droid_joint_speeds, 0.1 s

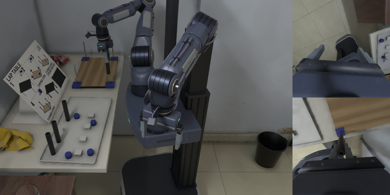R joints -68 -37 -57 128 -45 89 50, 238 -313 179, -9 4 -100, -36 -93 0, 21. L joints 34 -29 -17 113 -21 80 2, 123 448 268, 0 0 -100, 78 -62 0, 110. Torso joints 505. Base. Camera 303 1082 918, -16 -79 -59, -98 20 0

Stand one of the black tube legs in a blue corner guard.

[-0.20, 0.01, -0.64, 0.25, -0.36, -0.49, 0.06, 1.00, 0.00, -0.01, 0.02, -0.04, 0.01, 0.05, 0.00, 0.00, -0.014, 0.000, 0.000, 0.00]
